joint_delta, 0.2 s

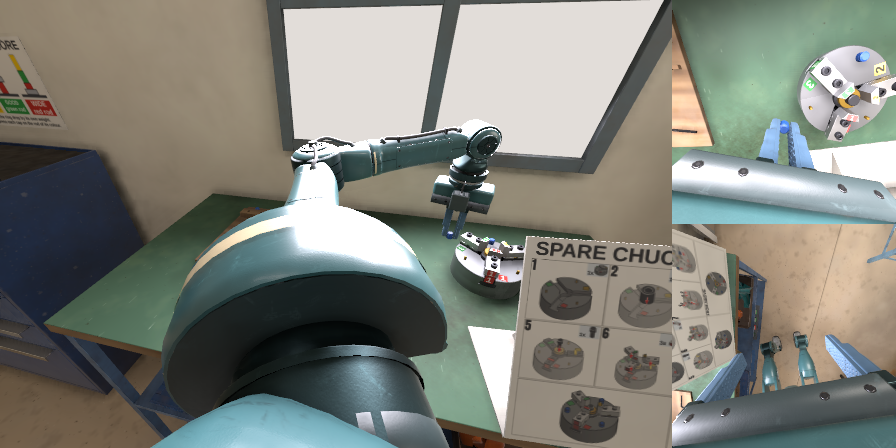R joints 107 18 -73 76 -79 115 -117, 475 -74 333, 0 0 -100, 0 -100 0, 110. L joints 54 84 -46 90 87 -98 55, 393 532 133, 0 0 -100, 77 -63 0, 13. Torso joints 361. Base. Head 80 34. Camera 45 87 488, 15 82 -56, 98 -18 0

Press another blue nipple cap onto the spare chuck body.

R499501500501500500500500 L586378482438431434530495 B500500500 E500500
